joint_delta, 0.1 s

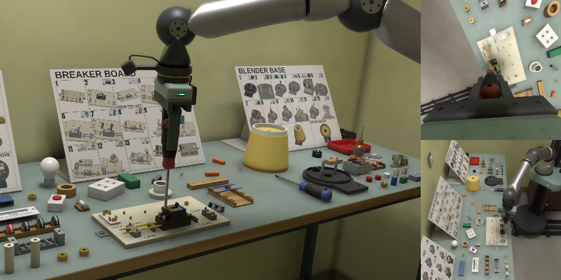R joints -3 59 13 48 -12 74 -11, 732 96 203, -1 0 -100, 40 -92 0, 32. Torso joints 582. Camera 601 1122 500, 5 -96 -27, -99 -7 9

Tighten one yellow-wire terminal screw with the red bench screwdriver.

R501499500501500500499468
